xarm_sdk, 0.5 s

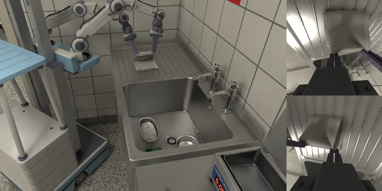R 649 -517 1011, -23 -1 -97, 69 -71 -16, 5. L 563 -425 1008, -22 -58 -79, 80 -57 20, 4. Camera -614 -1267 1690, 67 45 -59, 56 -83 1
right.set_servo_cartesian([649.0, -517.0, 1011.5, -170.9, 9.9, 45.9])
right.set_gripper_position(52)
left.set_servo_cartesian([562.8, -425.1, 1007.8, 165.8, 35.9, 46.1])
left.set_gripper_position(38)

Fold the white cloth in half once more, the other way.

right.set_servo_cartesian([620.7, -551.4, 967.8, -171.1, 4.1, 45.5])
right.set_gripper_position(0)
left.set_servo_cartesian([536.9, -457.4, 967.4, 164.9, 36.0, 45.5])
left.set_gripper_position(0)
